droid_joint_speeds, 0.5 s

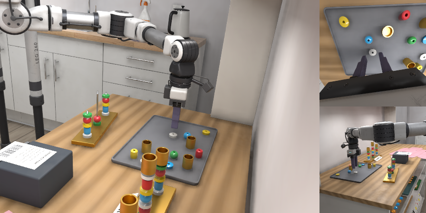R joints -60 89 94 86 91 87 130, 788 161 60, -1 0 -100, 40 -92 0, 35. Torso joints 636. Base. Camera 1141 -587 436, -45 81 -37, 85 52 9

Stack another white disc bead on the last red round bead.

[0.00, -0.04, 0.04, -0.01, 0.03, -0.04, 0.01, 0.68, 0.000, 0.000, 0.000, 0.000]
